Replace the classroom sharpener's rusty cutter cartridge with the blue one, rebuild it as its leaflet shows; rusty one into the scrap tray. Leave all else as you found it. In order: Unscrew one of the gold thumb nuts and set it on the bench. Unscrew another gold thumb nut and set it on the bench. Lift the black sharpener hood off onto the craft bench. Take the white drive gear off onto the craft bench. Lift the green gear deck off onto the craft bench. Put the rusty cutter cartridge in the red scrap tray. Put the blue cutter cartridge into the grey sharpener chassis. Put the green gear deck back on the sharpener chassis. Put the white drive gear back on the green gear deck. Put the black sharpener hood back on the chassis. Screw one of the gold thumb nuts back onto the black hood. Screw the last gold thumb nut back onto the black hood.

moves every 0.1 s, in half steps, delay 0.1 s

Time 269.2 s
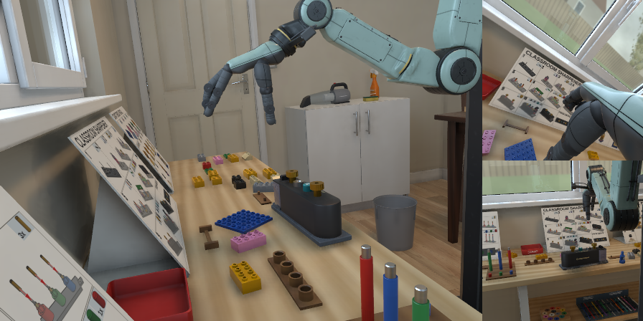C512 R496514456474597500404474505115t519487648i527625649m505626650r484626645e617502466

R468516573498526513500
R469516569497526511500
R475512555498522510500
R481508538500516508500
R488504520
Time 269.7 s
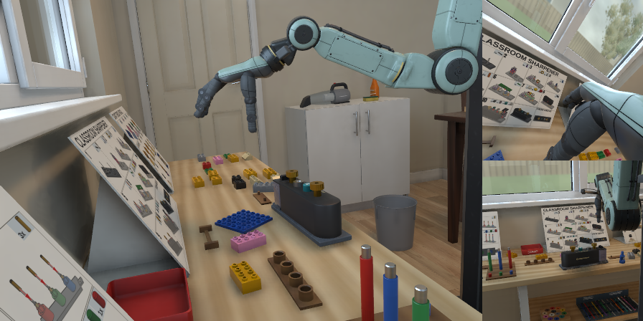C512 R487518475465594504410465528115t519487648i527625649m505626650r484626645e617501468

hold
hold
hold
hold
Ri501500500r500490501
Ri502500500m501500500r500456495
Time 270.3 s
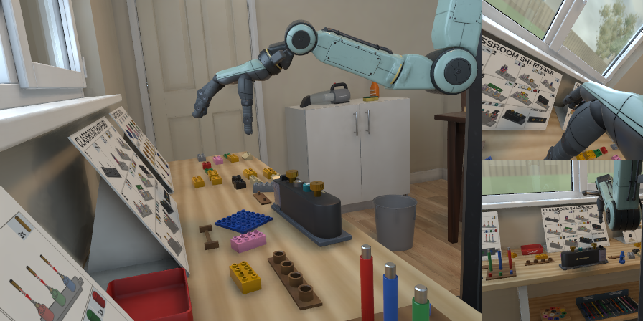C512 R486518478463593506412463530115t519487648i527625649m505626650r484626646e617501468

Ri503500500m502500500r502428464
Rm503500500r503441441
Rr503474449
Rr501495475
Rr500499492
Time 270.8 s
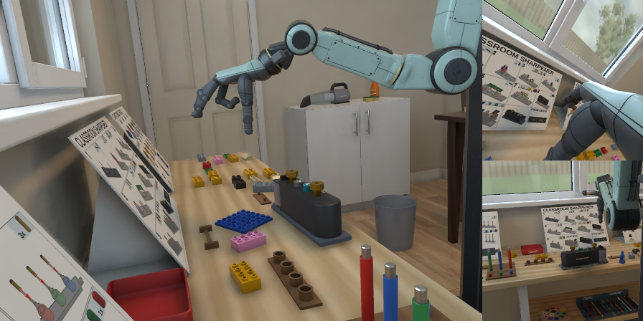C512 R486518478463593506412463530115t520487647i530625649m508626650r487548587e617501468

Rr500500495
R506502497499498499500t500503501i500494501m500497500
R517506492500492494500t500507501i500491501m500493500
R534510486503486492500t500509501i500489500m500490500
R550516480503480489500t500510500i500490500m500490500
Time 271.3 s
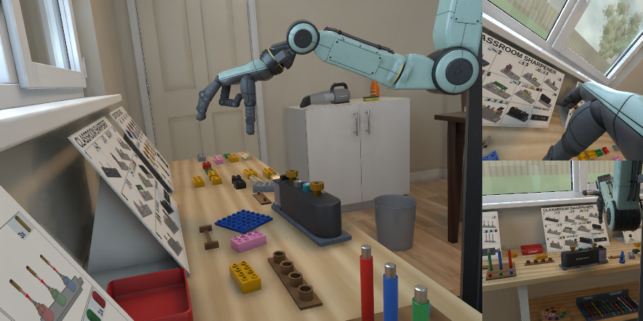C512 R489519476466594504410466527107t520493649i530617650m508620650r487548580e618502468

R557520476502476484500t500510500i500490500m500490500
R557520473503476483500t500510500i500490500m500490500
R557520473503476483500t500510500i500490500m500489500
R557520473502474484500t500511500i500490500m500489500
R557518473502474484500t500511500i500496500m500489500
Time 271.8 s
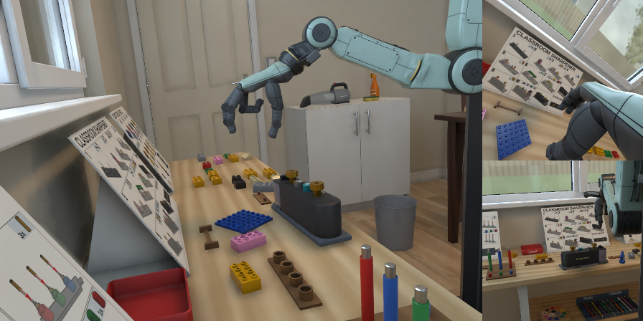C512 R505525469478598501403478505073t520509649i530600650m508603650r487548580e627503468

R557520473502474482500t500509500i500495500m500495500
R557520473502474482500t500503500m500495500
R556520471503476483500t500502500
R550518474502478484500t500508499i500496499m500495499r500500498
R540514481500482489500t499500500i500499500m500499500r500500499
